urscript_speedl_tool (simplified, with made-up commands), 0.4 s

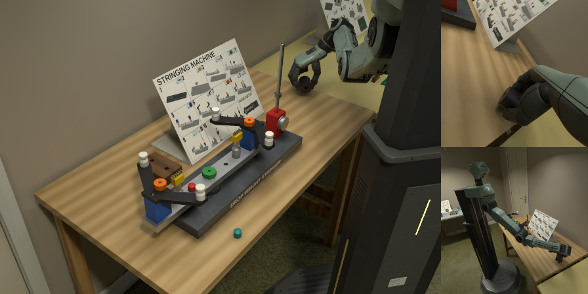R 347 857 1597, 0 100 0, -100 0 -2, 35, tips 24 26 149, 31 80 150, 8 80 148, -14 52 67. Base. Camera 895, 0 59 81, 100 -1 0

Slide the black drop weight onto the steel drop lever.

speedl(in_tool([-0.001, 0.000, 0.000, 0.00, 0.00, 0.00]), a=5)
rq_move(210)
set_thumb([0.003, -0.004, 0.003])
set_index([0.000, 0.000, 0.000])
set_middle([0.000, -0.004, -0.003])
set_ring([0.000, 0.000, 0.000])
set_base([0.000, 0.000, 0.000])
